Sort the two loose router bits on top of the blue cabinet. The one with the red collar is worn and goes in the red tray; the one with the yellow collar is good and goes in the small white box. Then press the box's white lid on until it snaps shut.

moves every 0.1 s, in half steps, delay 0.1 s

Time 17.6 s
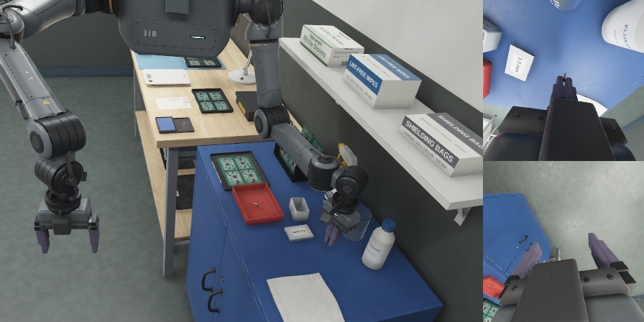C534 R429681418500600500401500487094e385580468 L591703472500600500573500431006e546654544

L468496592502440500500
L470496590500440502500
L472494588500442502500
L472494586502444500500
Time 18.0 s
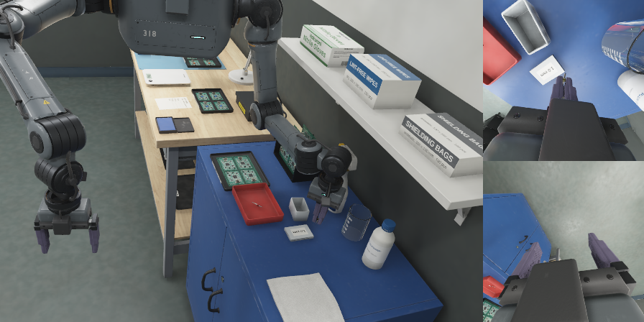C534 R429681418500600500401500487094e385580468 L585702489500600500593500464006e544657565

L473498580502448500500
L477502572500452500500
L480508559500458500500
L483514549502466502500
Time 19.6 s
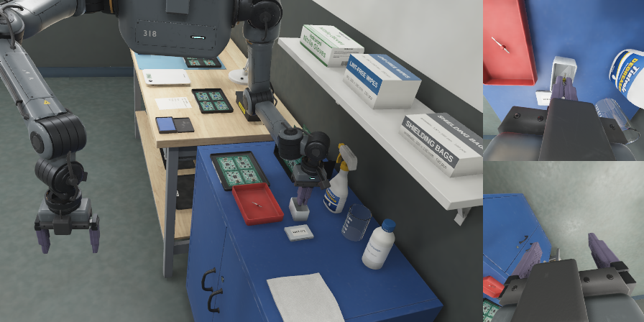C534 R429681418500600500401500487094e385580468 L578710509500600500599500514006e535657581

L500534498
L502528500
L500520500500498500514
L500512498500498500507
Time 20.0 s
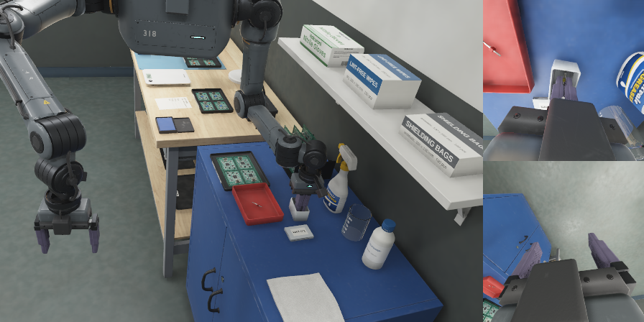C534 R429681418500600500401500487094e385580468 L578716509500600500599500515006e529658577

hold
hold
hold
hold
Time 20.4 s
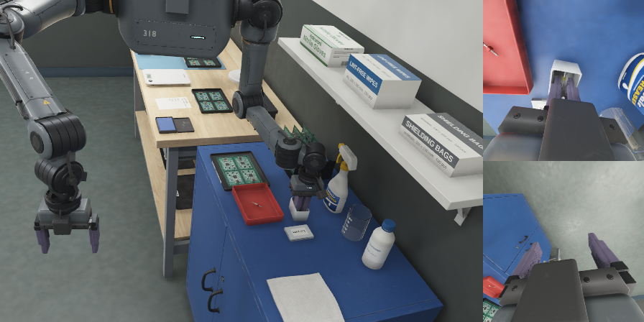C534 R429681418500600500401500487094e385580468 L578716509500600500599500515013e529658576

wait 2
L500466500
L500434494500500500540
L500436464502500498540
L491458426502500500540
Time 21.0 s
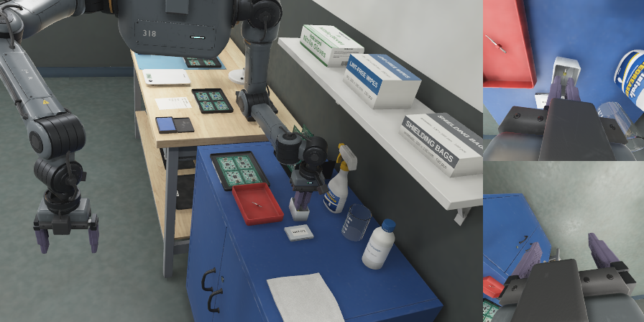C534 R429681418500600500401500487094e385580468 L578707508501600500599499515013e541656580

L488486409500492502540
L490512416498484502540
L492532442500482500540
L496544464500484500540
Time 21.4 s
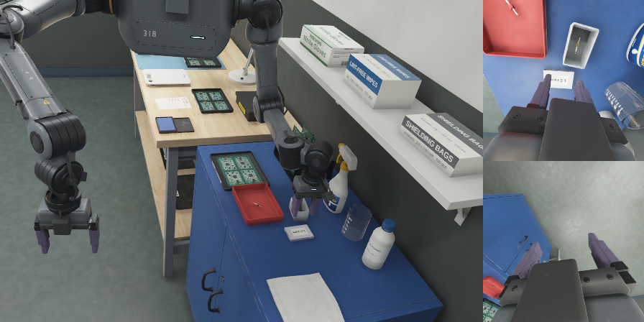C534 R429681418500600500401500487094e385580468 L576706490500600500597500522053e545657566

L499542484498488500540
L498532494498494500534
L500518500500498498500
hold
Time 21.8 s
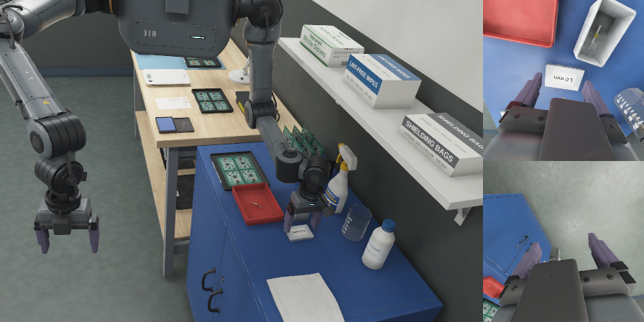C534 R429681418500600500401500487094e385580468 L575714487500600500596500530093e538658560

hold
hold
hold
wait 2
L502512498
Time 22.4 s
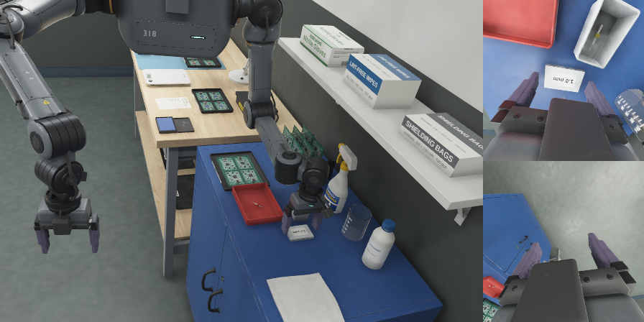C534 R429681418500600500401500487094e385580468 L576715487501600500596499530094e538658561

L504522496500498502500
L502522494
L500518498
L500510500
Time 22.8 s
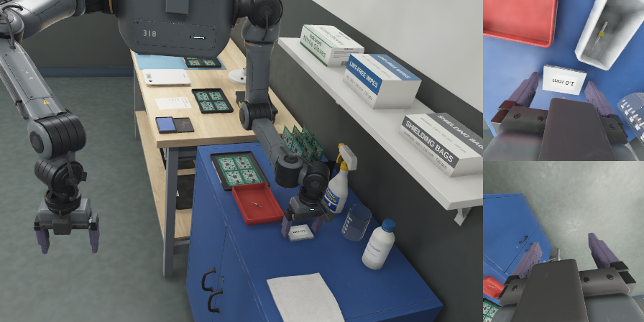C534 R429681418500600500401500487094e385580468 L576719486500600500595500530094e534658557

hold
hold
L500500500500500500474
hold
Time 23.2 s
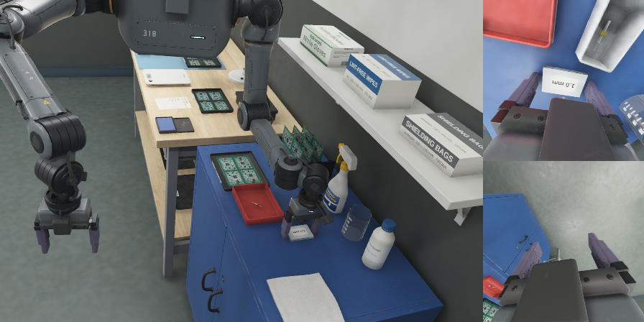C534 R429681418500600500401500487094e385580468 L576719486500600500595500530094e533658557

hold
hold
hold
hold
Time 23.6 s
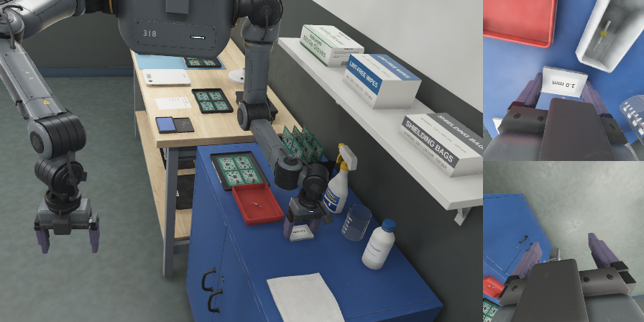C534 R429681418500600500401500487094e385580468 L576720486500600500595500530077e533658557

L500496500
L502482500
L502466500
L502460500
L500466502500500500500
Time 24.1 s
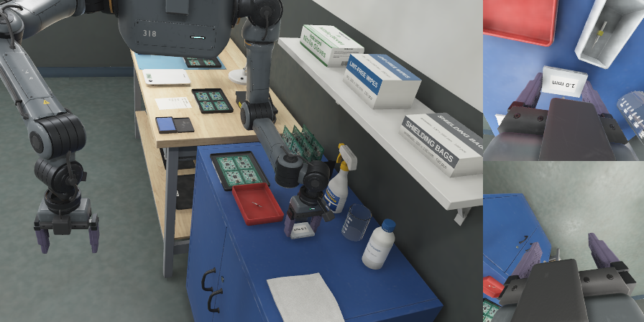C534 R429681418500600500401500487094e385580468 L576714486500600500595500530077e539658560

L498480502
hold
hold
hold
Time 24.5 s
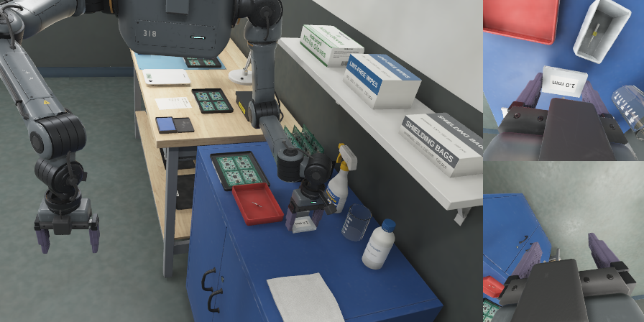C534 R429681418500600500401500487094e385580468 L576711486500600500595500530077e542658561

L500482500500518500500
L500466502500540500500
L505460508500552500500
L503460516500558500500
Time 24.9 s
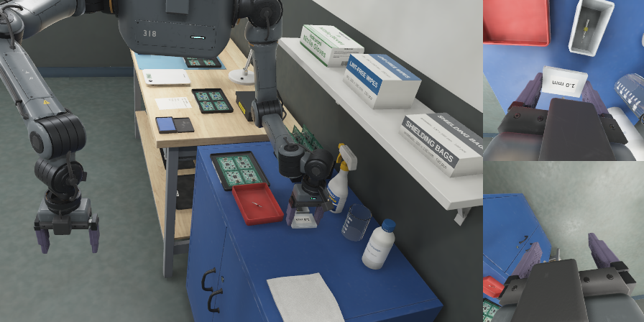C534 R429681418500600500401500487094e385580468 L576705487500600500600500506077e546657564

L502466524500560500500
L502474532500562502500
L502482536500562502500
L503488540500560500500
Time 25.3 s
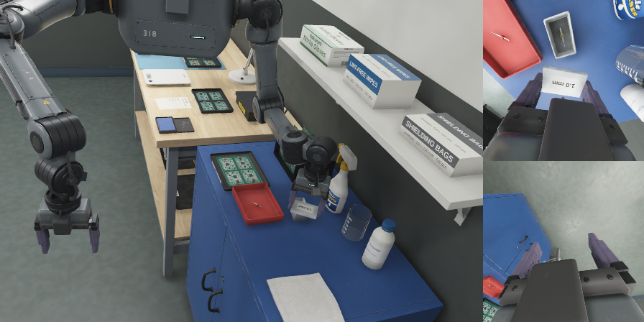C534 R429681418500600500401500487094e385580468 L577699493500600500591500459077e545657572

L503494544500560500500
L503500544500562500500
L505508542500562500500
L503514540500562500500
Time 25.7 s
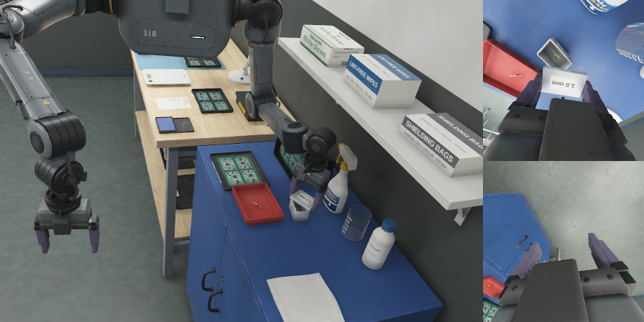C534 R429681418500600500401500487094e385580468 L578699503500600500563500422077e538657579

L502520536500560500500
L502528530502558500500
L501530518500552498500
L501528508500540498500
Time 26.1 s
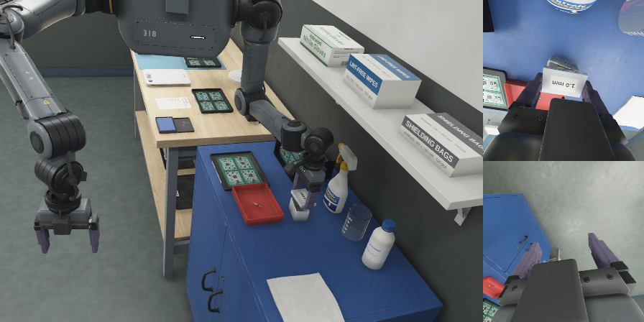C534 R429681418500600500401500487094e385580468 L578704509500600500524500403077e529657582

L500518502500520500500
L502504500500506500500
hold
hold
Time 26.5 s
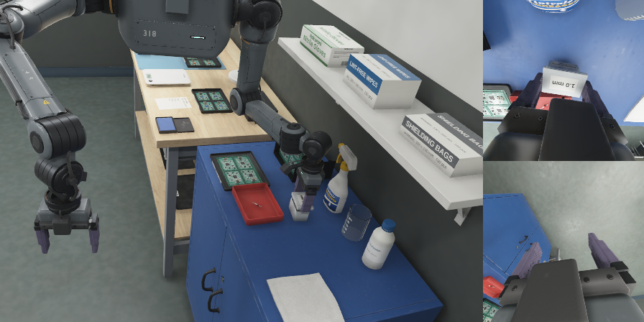C534 R429681418500600500401500487094e385580468 L578706509500600500514500401077e527657582

hold
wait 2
L496506502495500492500
L492510505493498486500
L492512505493498486500
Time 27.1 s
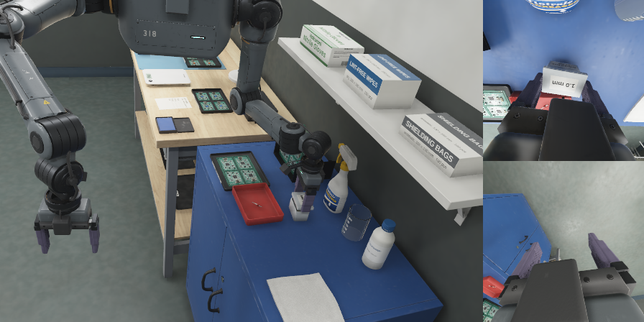C534 R429681418500600500401500487094e385580468 L578707510504600498515498401077e525657585

L500510500495500490500
L504504496498500494500
L508502495
L506504498502500506500
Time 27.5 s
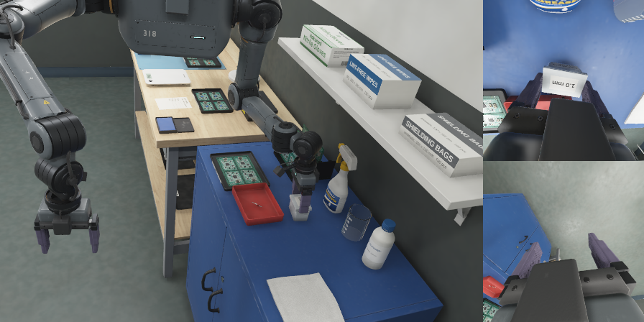C534 R429681418500600500401500487094e385580468 L577709510510599496515494401077e525656587

L502506498505500514500
L500506498507500514500
L500508500507500512500
L500512502
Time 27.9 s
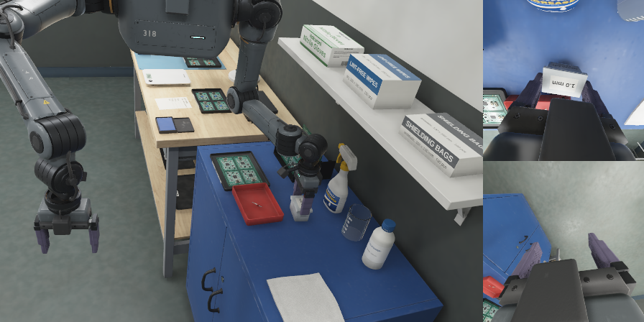C534 R429681418500600500401500487094e385580468 L578710509501600500515500401077e525657581

L496514502
L496516502
L496520502
L496520502
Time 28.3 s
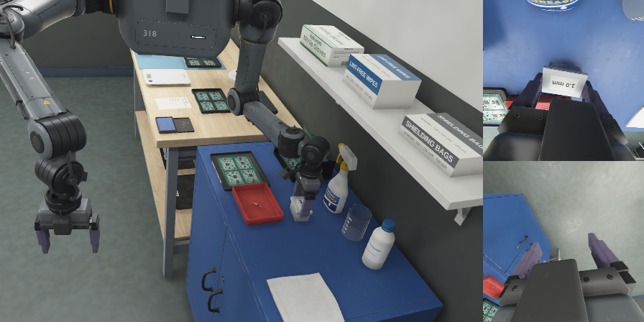C534 R429681418500600500401500487094e385580468 L578711509500600500515500401077e525657580

L496518502
L496510502
L496500502
L496490502
L498480500
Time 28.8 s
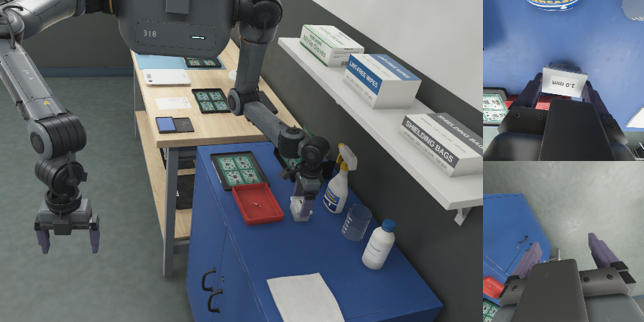C534 R429681418500600500401500487094e385580468 L578711510500600500515500401077e525658581

L500484500
hold
hold
L500500500
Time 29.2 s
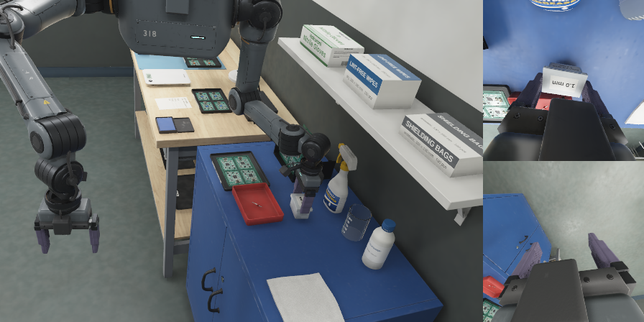C534 R429681418500600500401500487094e385580468 L578708510500600500515500401077e526657582

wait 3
L502510500
L502518500500500500517
L500514498
hold
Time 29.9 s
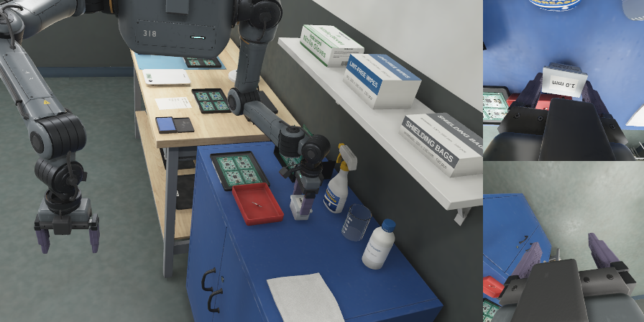C534 R429681418500600500401500487094e385580468 L578711510500600500515500401077e525658580

L500500500
hold
hold
L500496500
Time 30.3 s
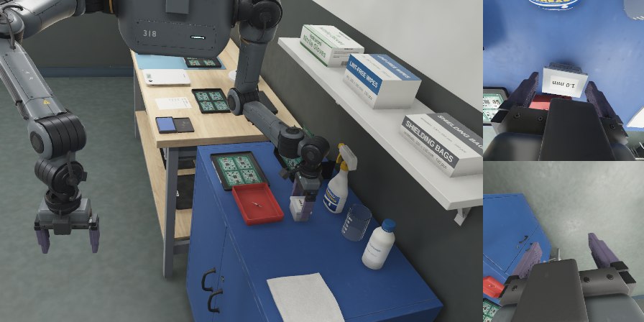C534 R429681418500600500401500487094e385580468 L578711510500600500515500401094e525657581

L500480500
L498460502
L493438509
L481424519
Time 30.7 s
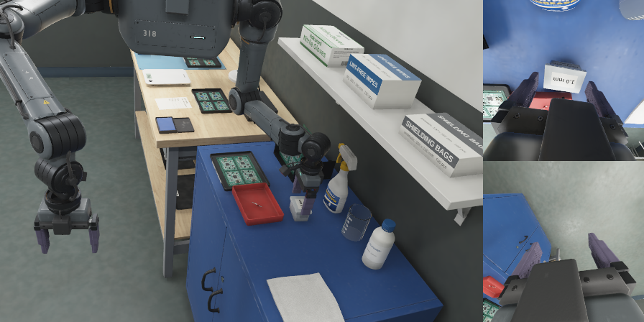C534 R429681418500600500401500487094e385580468 L577704510500600500515500401094e528657584

L462428535
L447442546500500502500
L449462546
L460480535
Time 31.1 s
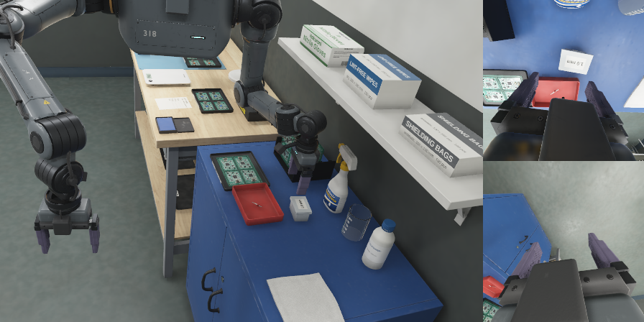C534 R429681418500600500401500487094e385580468 L569690518500600500515500401094e528653596

L479492517
hold
hold
hold
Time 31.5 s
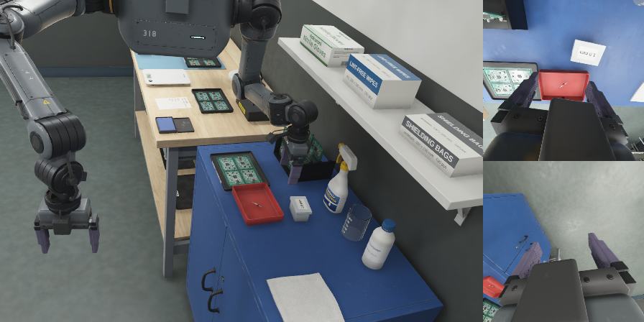C534 R429681418500600500401500487094e385580468 L565688521500600500515500401094e527652599

hold
hold
hold
L498500500
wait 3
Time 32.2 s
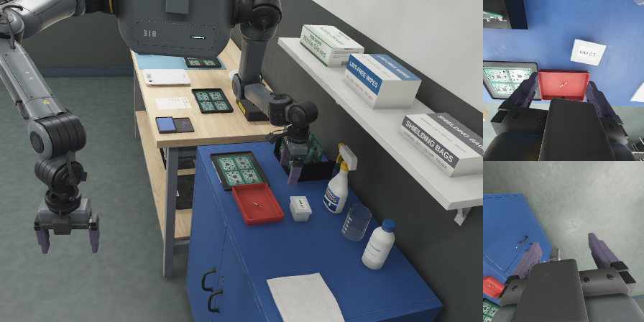C534 R429681418500600500401500487094e385580468 L565688521500600500515500401094e527652599

hold
hold
hold
hold
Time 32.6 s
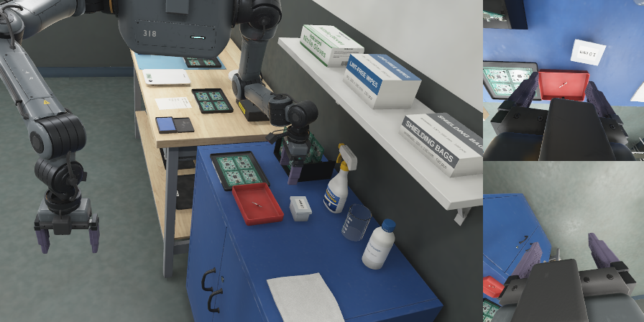C534 R429681418500600500401500487094e385580468 L565688521500600500515500401094e527652599

hold
hold
hold
hold
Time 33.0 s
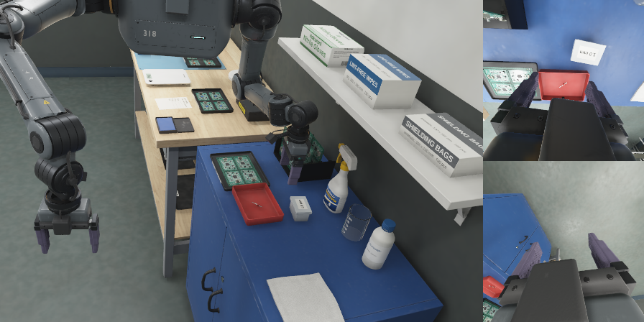C534 R429681418500600500401500487094e385580468 L565688521500600500515500401094e527652599

done
